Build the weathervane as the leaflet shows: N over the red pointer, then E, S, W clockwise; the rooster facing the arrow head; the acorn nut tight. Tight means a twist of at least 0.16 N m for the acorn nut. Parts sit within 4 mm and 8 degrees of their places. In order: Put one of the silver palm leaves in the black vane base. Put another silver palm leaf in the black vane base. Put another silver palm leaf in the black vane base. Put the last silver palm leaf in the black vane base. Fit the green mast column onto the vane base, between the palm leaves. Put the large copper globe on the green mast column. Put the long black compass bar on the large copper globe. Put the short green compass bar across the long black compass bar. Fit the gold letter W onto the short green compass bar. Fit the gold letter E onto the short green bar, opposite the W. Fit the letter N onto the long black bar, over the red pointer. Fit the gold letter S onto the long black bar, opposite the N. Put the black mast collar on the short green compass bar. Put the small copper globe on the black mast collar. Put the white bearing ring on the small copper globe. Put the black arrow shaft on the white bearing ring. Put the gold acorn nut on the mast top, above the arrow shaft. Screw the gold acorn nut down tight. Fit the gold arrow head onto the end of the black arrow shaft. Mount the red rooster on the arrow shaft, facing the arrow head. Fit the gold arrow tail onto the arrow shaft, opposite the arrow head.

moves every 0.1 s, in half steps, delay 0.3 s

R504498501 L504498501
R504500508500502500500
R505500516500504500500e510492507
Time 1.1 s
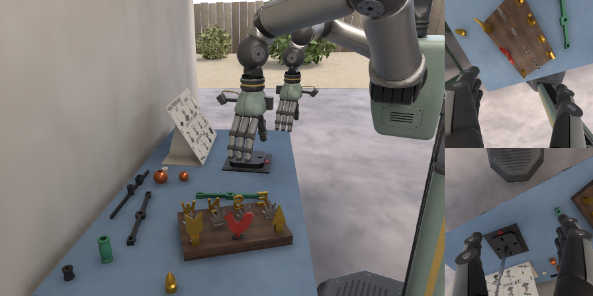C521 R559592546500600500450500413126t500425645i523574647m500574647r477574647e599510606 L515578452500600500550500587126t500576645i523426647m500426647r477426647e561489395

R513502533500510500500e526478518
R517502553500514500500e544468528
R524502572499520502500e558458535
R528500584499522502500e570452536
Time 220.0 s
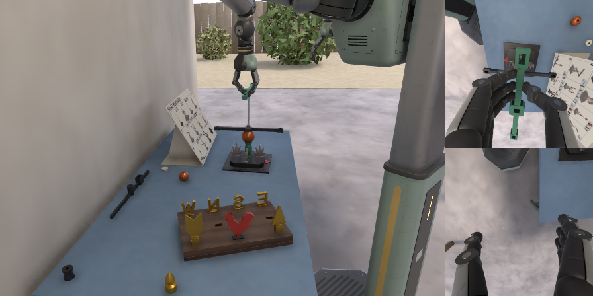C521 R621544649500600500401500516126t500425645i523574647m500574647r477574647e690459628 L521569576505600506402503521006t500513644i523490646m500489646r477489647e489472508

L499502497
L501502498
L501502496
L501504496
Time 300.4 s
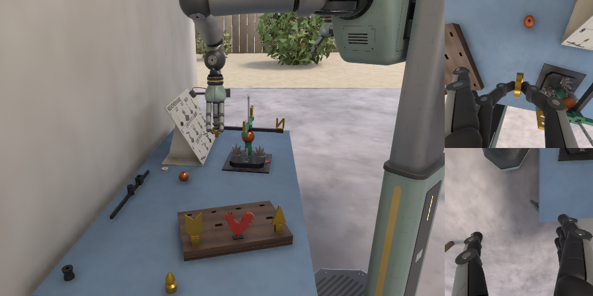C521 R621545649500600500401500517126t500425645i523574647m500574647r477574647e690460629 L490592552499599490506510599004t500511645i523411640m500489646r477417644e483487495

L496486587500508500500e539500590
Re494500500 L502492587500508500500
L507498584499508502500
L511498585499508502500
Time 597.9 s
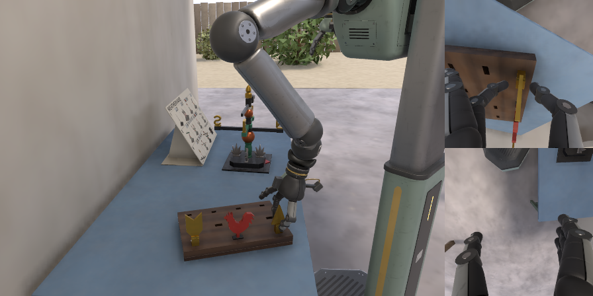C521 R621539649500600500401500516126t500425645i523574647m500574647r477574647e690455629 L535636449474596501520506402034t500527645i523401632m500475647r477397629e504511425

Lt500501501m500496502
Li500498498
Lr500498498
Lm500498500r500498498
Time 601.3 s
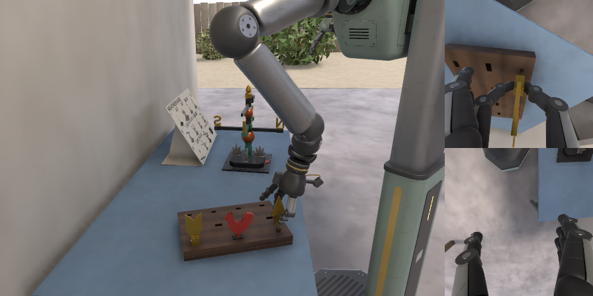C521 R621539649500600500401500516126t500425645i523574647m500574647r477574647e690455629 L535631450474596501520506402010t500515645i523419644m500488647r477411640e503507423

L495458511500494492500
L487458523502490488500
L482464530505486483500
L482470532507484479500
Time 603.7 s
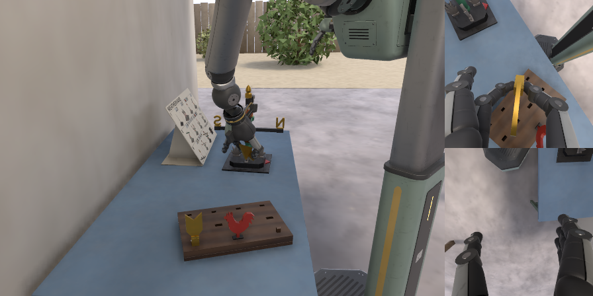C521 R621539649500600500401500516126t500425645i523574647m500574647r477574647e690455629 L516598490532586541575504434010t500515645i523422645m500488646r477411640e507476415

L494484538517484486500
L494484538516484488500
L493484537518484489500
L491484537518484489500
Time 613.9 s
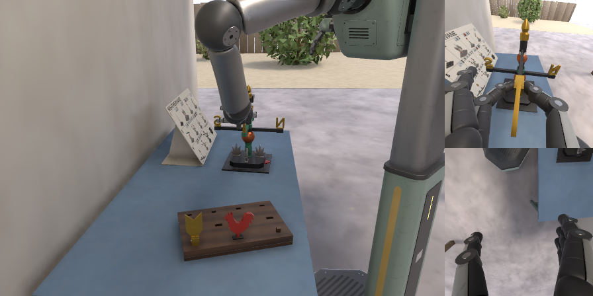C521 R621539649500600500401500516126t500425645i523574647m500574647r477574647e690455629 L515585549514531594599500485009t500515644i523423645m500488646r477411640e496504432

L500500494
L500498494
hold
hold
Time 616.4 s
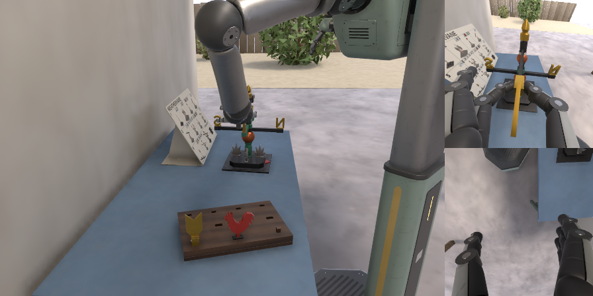C521 R620539648500600500401500516126t500425645i523574647m500574647r477574647e690455629 L515585549514531594599500485009t500515644i523423645m500488646r477411640e496504433

L503496509
hold
L505494510
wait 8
L504496508
L505496506
L503496503
L504496501t500486494m500522489
Lt500495498m500508497
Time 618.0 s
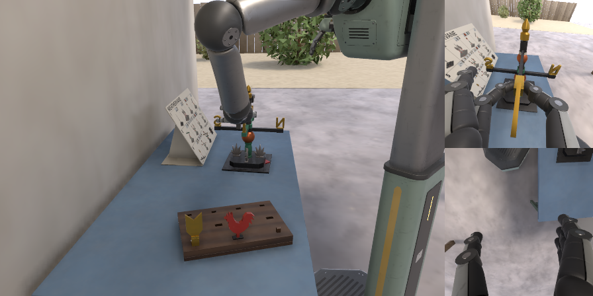C521 R620539648500600500401500516126t500425645i523574647m500574647r477574647e690455629 L515585549514531594599500485009t500515644i523423645m500488646r477411640e496504433

Lt500501500m500500501
Lm500500499
Lt500501500m500500499
Lt500501500m500500499
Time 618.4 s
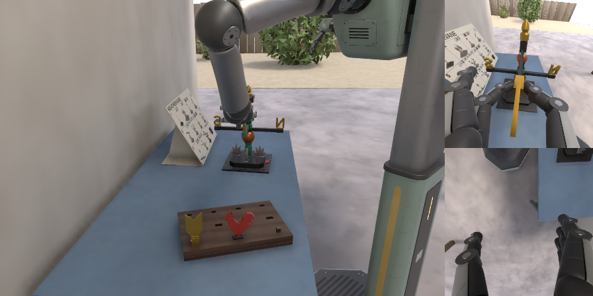C521 R621539649500600500401500516126t500425645i523574647m500574647r477574647e690455629 L515585549514531594599500485012t500515645i523423645m500486647r477411640e496504432

L500498500t500503500m500498500
L501498498t500507500i500492496m500493500r500495497
Lt500511500i500484491m500489500r500491493
Lt500511500i500483491m500489500
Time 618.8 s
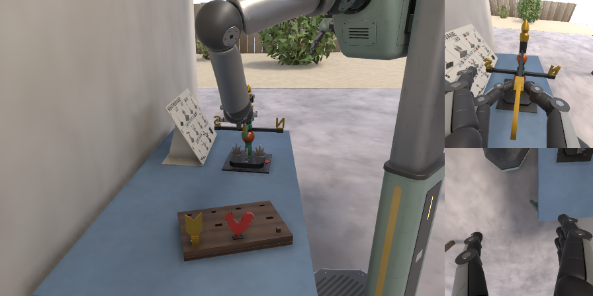C521 R621540649500600500401500516126t500425645i523574647m500574647r477574647e690455629 L515585549514531594599500485015t500518645i523423645m500485647r477411640e496504433

Li500484489r500494495
Lt500504500i500489492r500495496
Li500493494
Lr500490491
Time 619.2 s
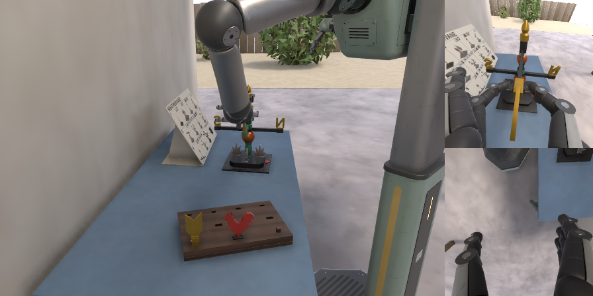C521 R621539649500600500401500516126t500425645i523574647m500574647r477574647e690455629 L515585549514531594599500485037t500528645i523405635m500473647r477407637e496504432

Li500499499r500491492
hold
Lr500497498
Li500497497r500497498
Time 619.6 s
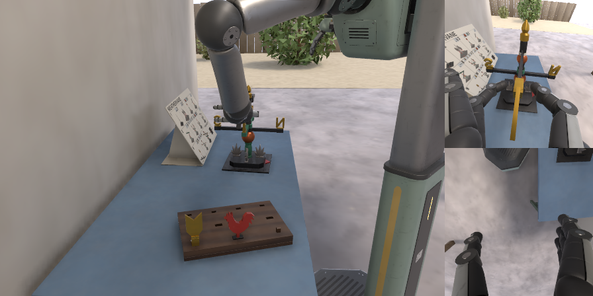C521 R621539649500600500401500516126t500425645i523574647m500574647r477574647e690455629 L515585549514531594599500485040t500529645i523401632m500472647r477402633e496504432

Lr500497497
L501498498
L500492492i500496497r500497498
L499482483497500501500r500496497
L495468469493502502500i500498498r500498498
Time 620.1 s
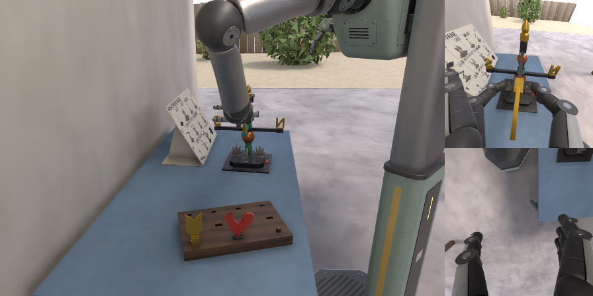C521 R621539649500600500401500516126t500425645i523574647m500574647r477574647e690455629 L515585549514531594599500485040t500530645i523400631m500472647r477400631e496504432

L488456457491506501500
L486454445487514502500
L485464441482522505500r500498498
L485482447477528507500r500497497
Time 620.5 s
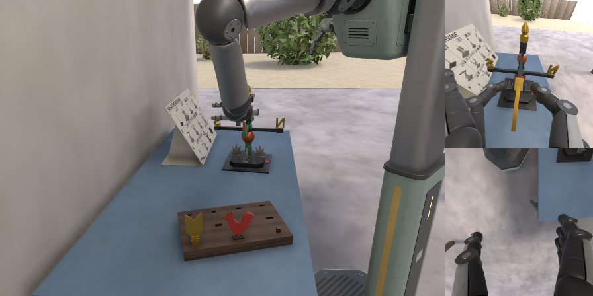C521 R621540649500600500401500516126t500425645i523574647m500574647r477574647e690455629 L514580544515534593599501484040t500530645i523397629m500472647r477398630e498495426

L486500456477530507500
L487506460479530508500
L488508463478530510500
L488506463479532512500
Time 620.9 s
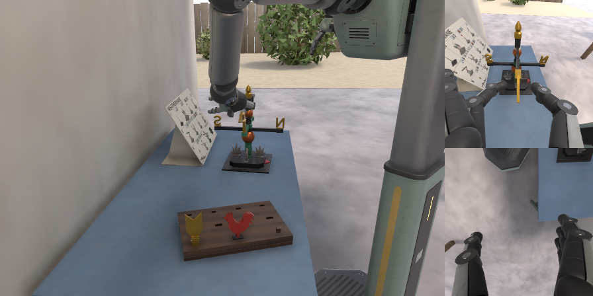C521 R621539649500600500401500516126t500425645i523574647m500574647r477574647e690455629 L511574533528548583595502467040t500530645i523397629m500472647r477400631e502483419

L490506464481532513500
L490504464481530513500
L490506464481530515500
L492508464483532516500
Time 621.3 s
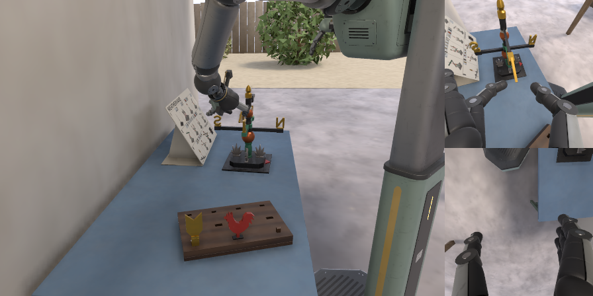C521 R621540649500600500401500516126t500425645i523574647m500574647r477574647e690455629 L508577524541562567585502447040t500530645i523397629m500472647r477400631e502482420

L490510464482532517500
L490510464484530518500
L492510464486530519500
L493508462485530521500
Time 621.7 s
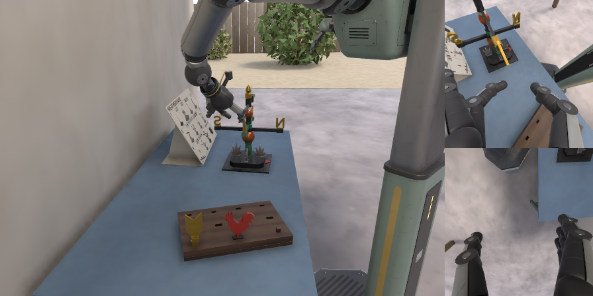C521 R621539649500600500401500516126t500425645i523574647m500574647r477574647e690455629 L506579516546575548570503429040t500530645i523397629m500472647r477400631e500484422

L493508460487530521500
L493506462489530522500
L493508462490532520500
L495508463492532520500
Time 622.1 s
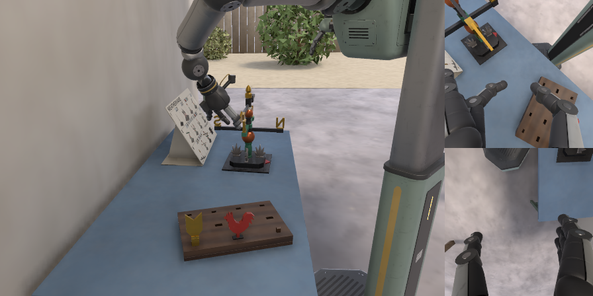C521 R621539649500600500401500516126t500425645i523574647m500574647r477574647e690455629 L503581507543586529552503414040t500530645i523397629m500472647r477400631e499485424

L494508465494532519500
L496508465497532518500
L498510466497534516500
L498510466498536514500
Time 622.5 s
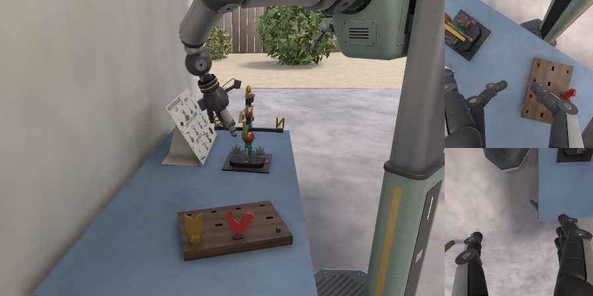C521 R621539649500600500401500516126t500425645i523574647m500574647r477574647e690455629 L501583499534593514529504404040t500530645i523397629m500472647r477400631e498485424

L499512468498536512500
L501512471501536511500
L501510471501536509500
L502508473502538507500
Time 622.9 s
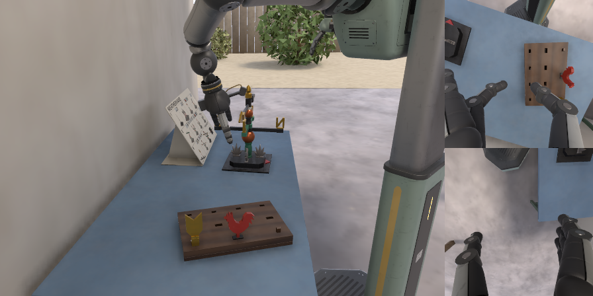C521 R621539649500600500401500516126t500425645i523574647m500574647r477574647e690455629 L500586491526597505503504400040t500530645i523397629m500472647r477400631e499485424

L502508473501538504500
L504508474501538504500
L504510474503536505500
L504510472503536505500e507498490
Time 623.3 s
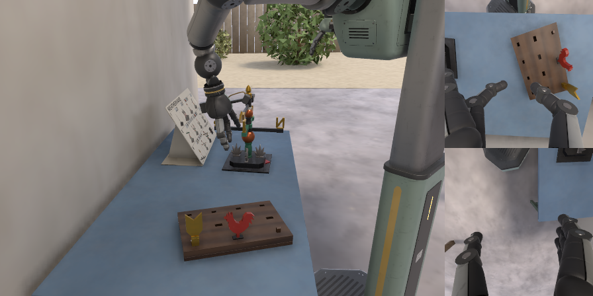C521 R621539649500600500401500516126t500425645i523574647m500574647r477574647e690455629 L500588485520598499474505403040t500530645i523397629m500472647r477400631e500484422

L503508471503536505500e508500488
L502508473503538503500
L502510473505538504500
L504512472505538504500
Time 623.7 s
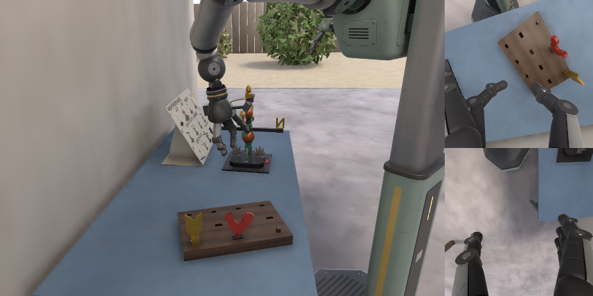C521 R621540649500600500401500516126t500425645i523574647m500574647r477574647e690456629 L500591479516599495448505415040t500530645i523397629m500472647r477400631e502483420

L502510473505538506500
L504510474503536503500
L504510474503536503500
L504510474505538504500
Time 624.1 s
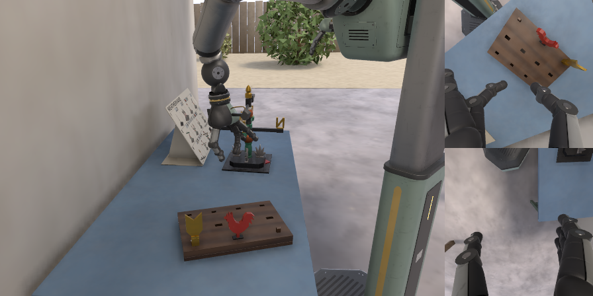C521 R621539649500600500401500516126t500425645i523574647m500574647r477574647e690455629 L500593474512599495426506433040t500530645i523397629m500472647r477400631e504480418

L503510471506538502500
L503510470506538502500
L503510470506536502500
L503510471506536502500e514490488
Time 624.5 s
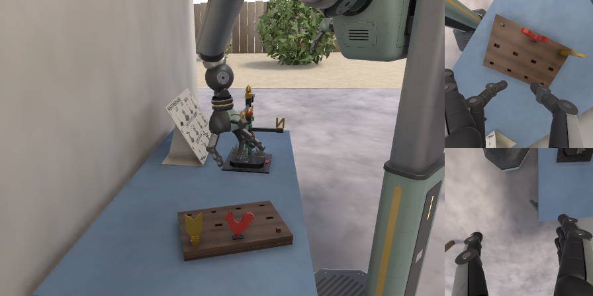C521 R621539649500600500401500516126t500425645i523574647m500574647r477574647e690455629 L500596468508600495410505457040t500530645i523397629m500472647r477400631e507476415

L502510473506538502500
L501510475506538502500
L504510474504538499500
L503508476503536499500
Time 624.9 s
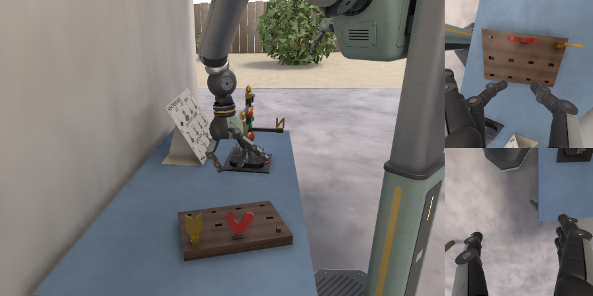C521 R621539649500600500401500516126t500425645i523574647m500574647r477574647e690455629 L500598462506600497401506485040t500530645i523397629m500472647r477400631e510473413

L505508478503538499500
L504508480502538501500
L504508480502538501500
L506508481502538501500
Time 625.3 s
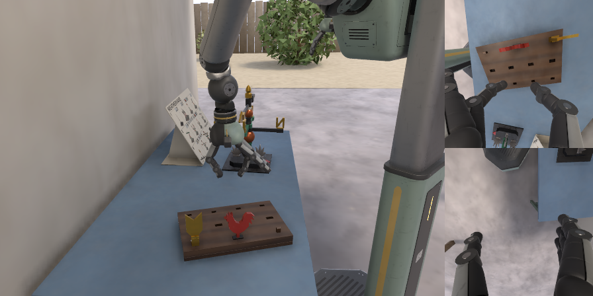C521 R621539649500600500401500516126t500425645i523574647m500574647r477574647e690455629 L501601457506600498401506513040t500530645i523397629m500472647r477400631e511471412

L507508483502538501500
L507508483500538500500
L505508485500536500500
L504508487500536500500
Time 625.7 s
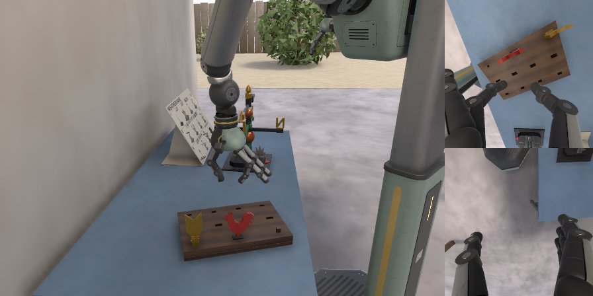C521 R621539649500600500401500516126t500425645i523574647m500574647r477574647e690455629 L502603453505600498409506542040t500530645i523397629m500472647r477400631e511470412

L506508487500538500500e501504498
L507508485500538500500e503504497
L507508485502538501500
L507508483500538500500
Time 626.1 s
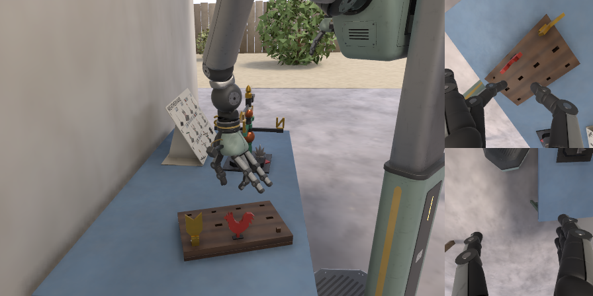C521 R621539649500600500401500516126t500425645i523574647m500574647r477574647e690455629 L502605450505600496425506566040t500530645i523397629m500472647r477400631e511470412

L507508483500538500500
L508508488500538500500
L508510488499538502500
L506522487499538502500
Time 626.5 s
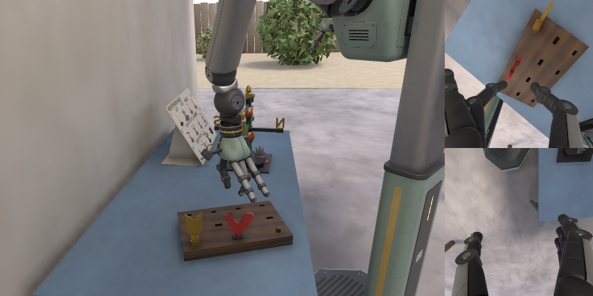C521 R621539649500600500401500516126t500425645i523574647m500574647r477574647e690455629 L503607446504600495447506585040t500530645i523397629m500472647r477400631e511470412

L505536485500534500500
L505552491500522500500
L504560495500510500500
L503548499
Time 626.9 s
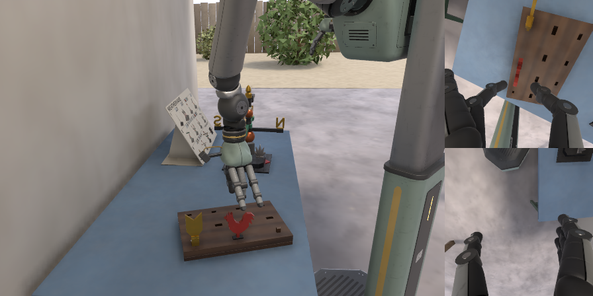C521 R621539649500600500401500516126t500425645i523574647m500574647r477574647e690455629 L504611444502600494474506596040t500530645i523397629m500472647r477400631e509472414

L500530500
L501512498
hold
L503498499
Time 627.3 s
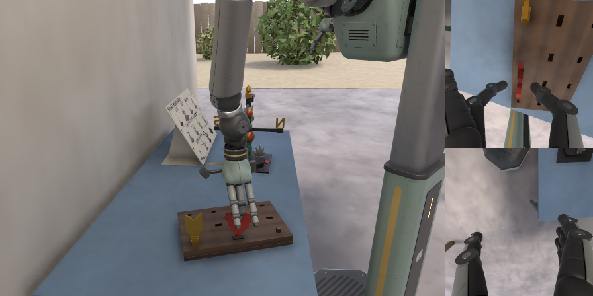C521 R620539649500600500401500516126t500425645i523574647m500574647r477574647e690455629 L504622443502600494481506598040t500530645i523397629m500472647r477400631e505481417

hold
Lt500499500m500501500r500498498
L502502501r500496497
L502504501t500498500m500502500r500497498
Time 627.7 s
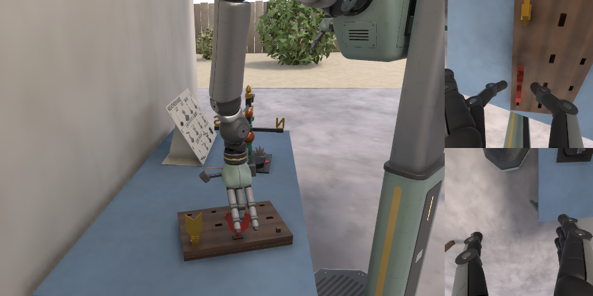C521 R621539649500600500401500516126t500425645i523574647m500574647r477574647e690456629 L505623443501600494481506598040t500530645i523397629m500472647r477400631e505481417

L503508499t500497499i500501501m500504499r500498498
L503514497t500494499i500504504m500510498r500502501
L504520499t500498500i500500499m500502500r500500499
L504522501t500496499i500501501m500505499r500499499
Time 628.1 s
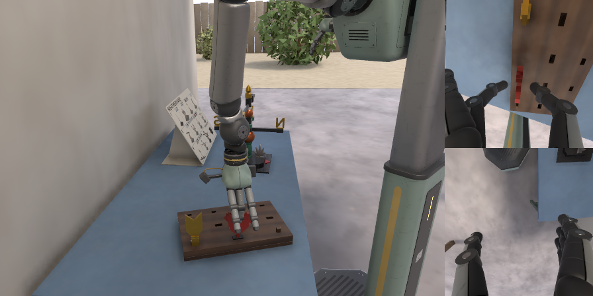C521 R621539649500600500401500516126t500425645i523574647m500574647r477574647e690455629 L505625443501600494480506598037t500528645i523397629m500474646r477398629e504482418

L502522501t500500501i500498498m500499501r500496496
L502520501t500497501m500501501
L503520499t500497499i500501500m500504499r500496497
L504518501t500499500i500499499m500500501r500496496
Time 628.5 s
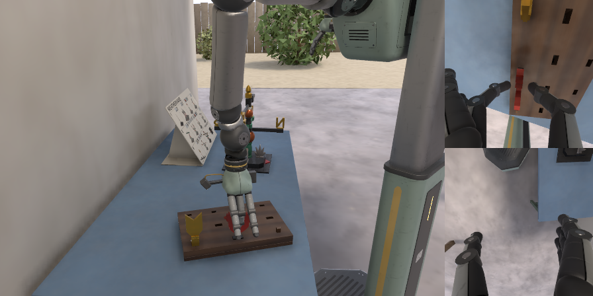C521 R621539649500600500401500516126t500425645i523574647m500574647r477574647e690456629 L505629443502600494481506598028t500525644i523398630m500479646r477402633e503486419

L504510501m500500501
L503506499t500496499i500501501m500506498r500499499
Lt500500501i500500501m500501500r500498499
Lt500499500m500503499
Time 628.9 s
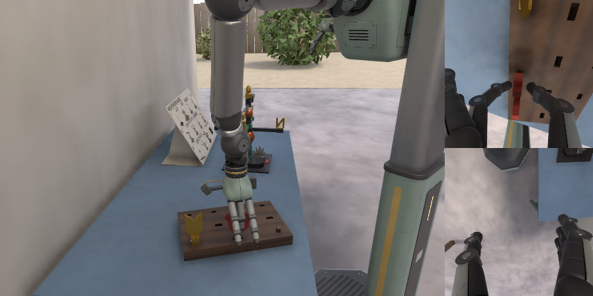C521 R621539649500600500401500516126t500425645i523574647m500574647r477574647e690456629 L505633443502600494480506598026t500523644i523397629m500480647r477399630e502490420

Lt500500501i500499499m500497501
hold
Lt500499500m500499501
L501498498t500498500m500502500
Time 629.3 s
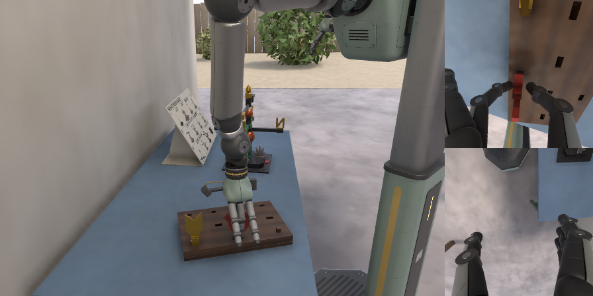C521 R621539649500600500401500516126t500425645i523574647m500574647r477574647e690456629 L505634443501600494480506598022t500522645i523398629m500482646r477399630e502490421

Lt500494498i500503503m500509497r500501500
L501498498t500497500i500500501m500502500r500498498
Lt500496500m500503501r500498498
Lt500497501i500499499m500501502
Lt500496501m500504501
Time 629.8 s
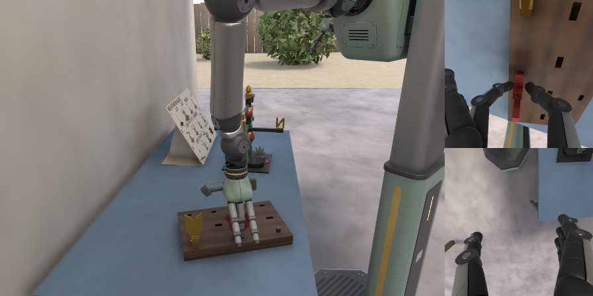C521 R621539649500600500401500516126t500425645i523574647m500574647r477574647e690456629 L505634443501600494480506598015t500518644i523398630m500486645r477401633e502490421

Lt500496500m500505500
Lt500495500m500506500
Lt500495500m500506500
Lt500495498i500499499m500508496
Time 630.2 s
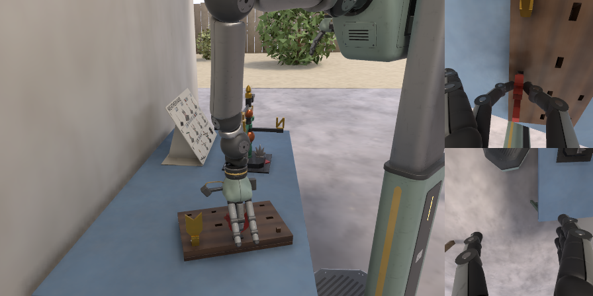C521 R621539649500600500401500516126t500425645i523574647m500574647r477574647e690456629 L505634443501600494480506598009t500515645i523399631m500488647r477401632e502490421

Lt500489495i500501501m500519490r500500499
Lt500483491i500504504m500528484r500503503
Lt500482491i500507505m500528484r500506504
Lt500481491i500507506m500529484r500506504
Lt500482491i500507505r500506504
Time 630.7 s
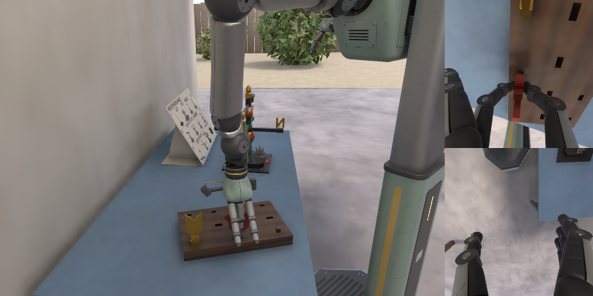C521 R621539649500600500401500516126t500425645i523574647m500574647r477574647e690456629 L505634443501600494480506598005t500513645i523400632m500490647r477402633e502490421

Li500507504r500507504
Li500506504r500507504
Li500506503r500507504
Li500506503r500507504
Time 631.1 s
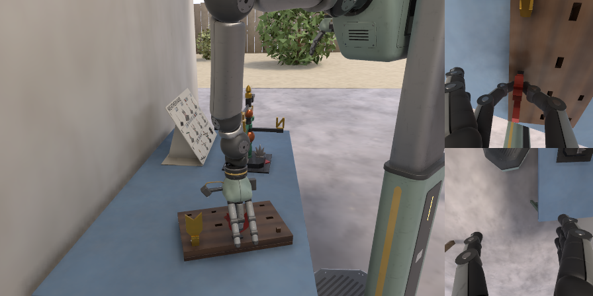C521 R621539649500600500401500516126t500425645i523574647m500574647r477574647e690456629 L505634443501600494480506598004t500512645i523409638m500491647r477409638e502490421

hold
L503494499i500505502r500505502
L501492498i500505502
L501490498
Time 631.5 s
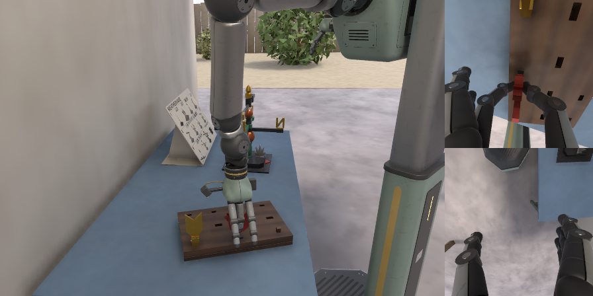C521 R621539649500600500401500516126t500425645i523574647m500574647r477574647e690456629 L505634443501600494480506598004t500512645i523417643m500491647r477418643e502490421

L503486499
L503484499
L503484499
L503484499
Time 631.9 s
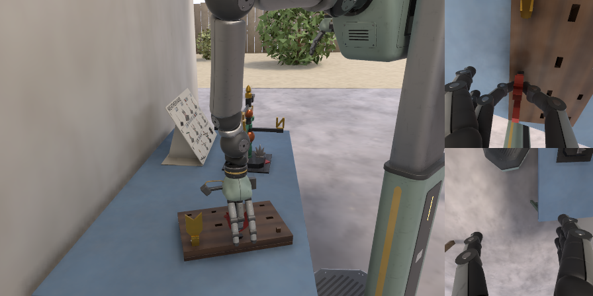C521 R621539649500600500401500516126t500425645i523574647m500574647r477574647e690456629 L505632443502600494481506598004t500512645i523422645m500491647r477422645e502488420

L501482498
L501480498
L503480499
L502478501
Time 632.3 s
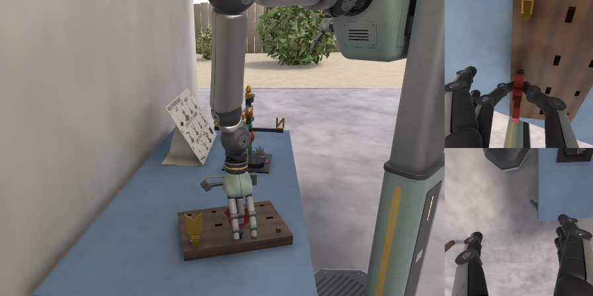C521 R621539649500600500401500516126t500425645i523574647m500574647r477574647e690456629 L505629443501600494481506598004t500512645i523422645m500491647r477422645e503485419

L502466501
L501452503502498501500
L497440516502496501500e520460483
L491434537500494500500e520470483
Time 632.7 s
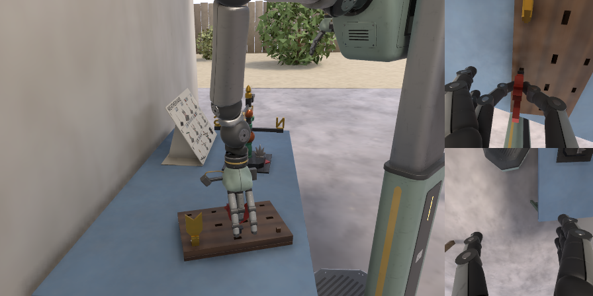C521 R621539649500600500401500516126t500425645i523574647m500574647r477574647e690456629 L505624443501600494481506598004t500512645i523422645m500491647r477422645e505481417

L485440554500490500500
L484450564500488500500
L482452570500488500500
L482454570498488499500
